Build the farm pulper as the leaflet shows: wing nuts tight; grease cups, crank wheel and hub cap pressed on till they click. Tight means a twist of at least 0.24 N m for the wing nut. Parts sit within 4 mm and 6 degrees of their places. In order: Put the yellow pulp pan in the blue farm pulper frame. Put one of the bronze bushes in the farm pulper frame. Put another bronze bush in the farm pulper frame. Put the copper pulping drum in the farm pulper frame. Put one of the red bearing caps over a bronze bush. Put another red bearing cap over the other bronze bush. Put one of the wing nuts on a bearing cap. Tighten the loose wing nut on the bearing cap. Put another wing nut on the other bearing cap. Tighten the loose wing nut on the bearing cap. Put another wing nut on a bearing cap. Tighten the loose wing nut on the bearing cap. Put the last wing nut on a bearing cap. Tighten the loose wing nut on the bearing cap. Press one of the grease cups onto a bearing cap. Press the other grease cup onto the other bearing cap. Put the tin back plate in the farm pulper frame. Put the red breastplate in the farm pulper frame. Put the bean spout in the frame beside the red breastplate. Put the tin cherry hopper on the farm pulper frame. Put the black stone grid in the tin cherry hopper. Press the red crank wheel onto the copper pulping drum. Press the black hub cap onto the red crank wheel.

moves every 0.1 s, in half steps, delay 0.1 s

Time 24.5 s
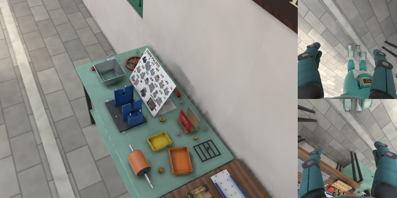C551 R507833215500600500403500526126t500425646i512574647m488574647e573807200 L444835268500600500597500474126t500575645i512426647m488426647e380810250

hold
R500496500 L500494500
R500484500e496494505 L500484500e499484497
R499468497e493482506 L501468498e500468496
R499456497502500501500e494468499 L499456497503500499500e499454493
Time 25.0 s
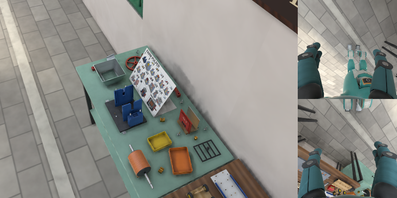C551 R507831215500600500403500526126t500425646i512574647m488574647e573807201 L444832268500600500597500474126t500575645i512426647m488426647e380809249

R501448498503500499500e493458497 L499446497e501450492
R501442498e492450494 L499440497e506448492
R498446499e495448491 L500442500e506448492
R498448499e497448488 L500448500e504450491
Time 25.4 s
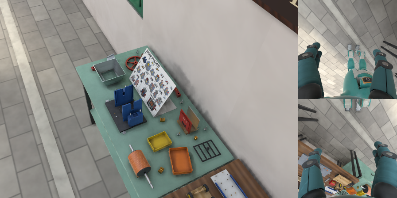C551 R507819214500600501403500526126t500425646i512574647m488574647e571798200 L444820267500600501597500474126t500575645i512426647m488426647e381799248

R500450500e498450486 L500452500502500501500e502450490
R501450498e496450485 L499450497e501448487
R499458497503500499500e497456483 L501454498e502454486
R500458500e497456481 L500456500e502456486
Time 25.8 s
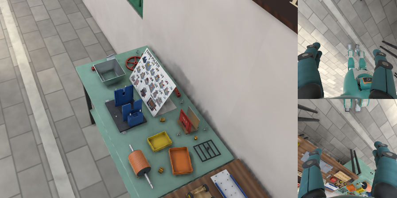C551 R507808214500600501403500526126t500425646i512574647m488574647e570787197 L444809267500600502597500474126t500575645i512426647m488426647e381787245

R500464500500500500500e497462481 L500464500e500460485
R500468500e497468483 L500472500e503464484
R499470502e496468479 L501472503e504464482
R500480504497500501500e496470474 L501482503498500499500e505468480
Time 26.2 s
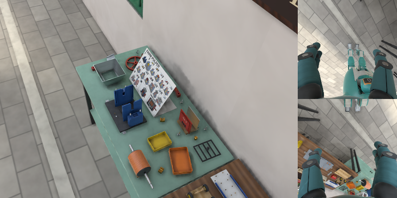C551 R507800214501600502403500526126t500425646i512574647m488574647e570779194 L444801267500600502597500474126t500575645i512426647m488426647e382778242

R502498505e499486482 L500502504496500500500e506486487
R502506505497500501500 L502510505
hold
hold
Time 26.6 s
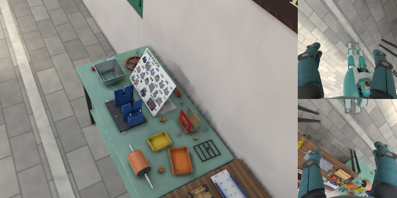C551 R508800215500600499403500526126t500425646i512574647m488574647e569775190 L444802268500600499597500474126t500575645i512426647m488426647e383775239

L499490497
hold
R516502498e513496486
R539508500e533492465
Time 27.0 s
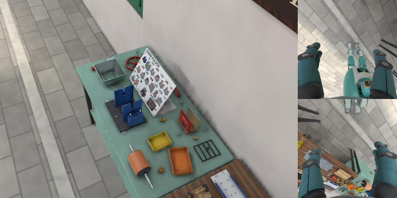C551 R508799215500600500403500526126t500425646i512574647m488574647e569775190 L444801268500600500597500474126t500575645i512426647m488426647e383775239

R562528499e552488438
R575556499e562484416
R580576498e561490409
R580588498e553514421
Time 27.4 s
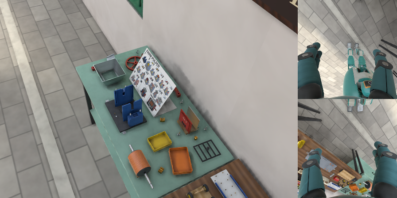C551 R521808214500600500403500526126t500425646i512574647m488574647e579773178 L444801268500600500597500474126t500575645i512426647m488426647e383774239

R577588499
R580588498
R582584497
R585582496503500499500
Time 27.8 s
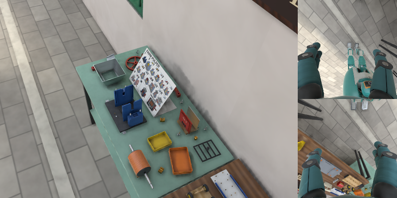C551 R539828214500600500403500526126t500425646i512574647m488574647e589778162 L444801268500600500597500474126t500575645i512426647m488426647e383775239

R582582497
R578582498
R571576499
R560562498
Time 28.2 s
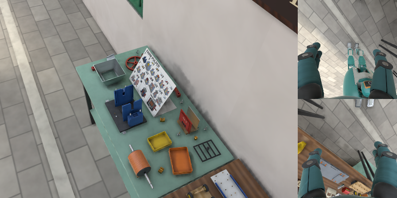C551 R556846213500600500403500526126t500425646i512574647m488574647e594784150 L444801268500600500597500474126t500575645i512426647m488426647e383774239

R539540500
R516516498
hold
hold
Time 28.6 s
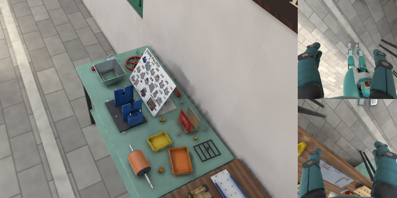C551 R563853213500600500403500526126t500425646i512574647m488574647e595786146 L444801268500600500597500474126t500575645i512426647m488426647e383774239

hold
R500500500 L500500500
hold
B501501499
B503503499
R499500502 B506506498
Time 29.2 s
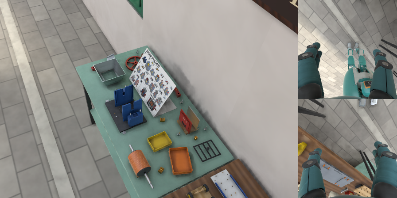C551 R563853213500600501403500526126t500425646i512574647m488574647e595786145 L444801268500600500597500474126t500575645i512426647m488426647e383774239

B508508497
B510510495
B513512494
B515513493
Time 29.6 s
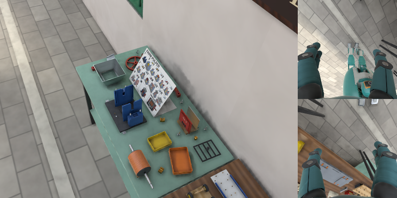C551 R561853216500600501404500527126t500425646i512574647m488574647e593786148 L443801273500600500596500473126t500575645i512426647m488426647e382775244

B517515493
B519518492
B521520491
B523522490
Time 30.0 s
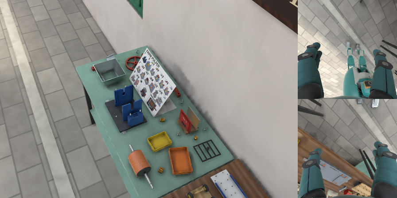C551 R558853223500600501404500529126t500425646i512574647m488574647e588786154 L442801282500600500596500471126t500575645i512426647m488426647e380774254

B524523489
B526525488
B528526488
B530528487
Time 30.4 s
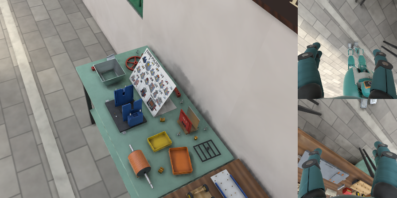C551 R554853233500600501405500532126t500425646i512574647m488574647e582786162 L439801296500600500595500468126t500575645i512426647m488426647e377774269

B532530486
B534531485
B535532485
B536533484
